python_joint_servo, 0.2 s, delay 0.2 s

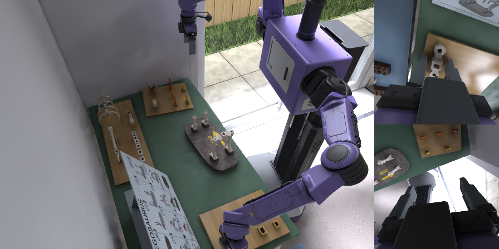R joints 170 -19 -18 115 45 -74 -6, 429 -290 1114, 0 0 -100, 0 -100 0, 94. L joints 109 67 35 79 -56 -65 37, 479 521 809, 0 0 -100, 29 -96 0, 40. Torso joints 768. Base. Camera 661 829 1822, -12 -67 -74, -98 22 -4
right.servo_j([2.962, -0.336, -0.317, 2.007, 0.782, -1.294, -0.112])
right.gripper.move(0.094)
left.servo_j([1.899, 1.177, 0.613, 1.384, -0.978, -1.130, 0.653])
left.gripper.move(0.040)
torso.move(0.768)
base.move(0.000, 0.000, 0.000)

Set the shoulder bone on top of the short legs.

left.servo_j([1.897, 1.174, 0.613, 1.383, -0.977, -1.129, 0.654])
left.gripper.move(0.000)
